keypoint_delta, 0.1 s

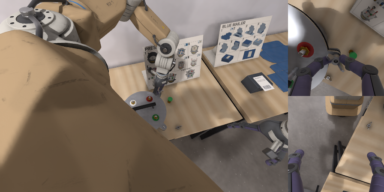R 367 460 75, 0 100 0, -57 0 82, 126, tips 0 -74 146, 0 74 147. L 84 605 381, 0 100 0, 63 0 78, 12, tips 0 14 145, 0 -15 146. Base. Head 55 60. Camera 776, 0 87 50, 100 0 0

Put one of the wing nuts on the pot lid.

R500499500500501500500500500 L501499500497500488504500515t500489495i500517493 B500500500
